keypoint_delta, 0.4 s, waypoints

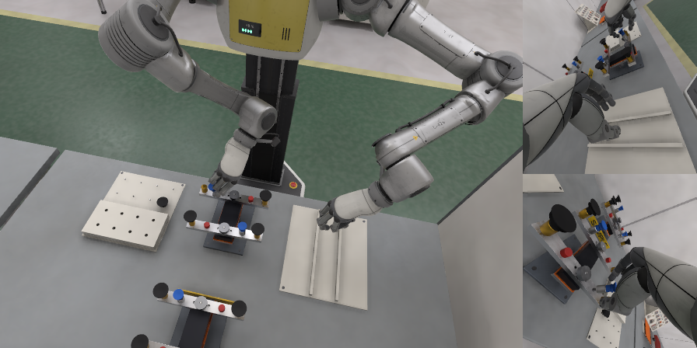R -83 733 504, -50 86 3, -16 -6 -98, 22, tips 15 26 134, 16 83 134, 7 47 81, -11 43 71. L 241 726 388, 0 100 0, 98 0 18, 40, tips 14 -23 134, 26 -79 135, 7 -79 135, -11 -43 71. Base. Camera 860, 4 80 60, 100 -5 0

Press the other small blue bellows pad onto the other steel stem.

R498501499499499496500500505t500499500i500495502r500500500 L499500500500500499500500499t500500500i500500500m500500500r500500500 B500500500
